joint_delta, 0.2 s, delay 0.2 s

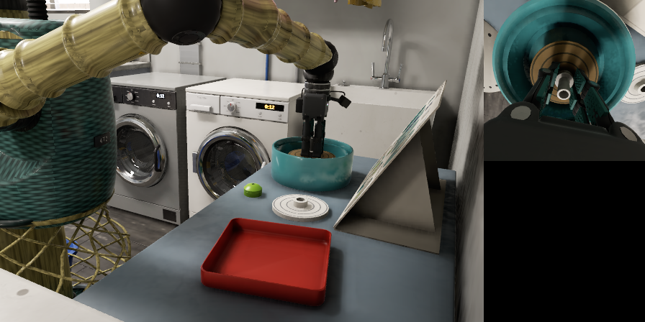R joints 113 6 72 89 -66 -76 76, 700 205 83, 0 0 -100, 0 -100 0, 29. Torso joints 455. Camera 840 -811 379, -30 90 -32, 95 32 2

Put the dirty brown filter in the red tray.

R529503528483528459488489
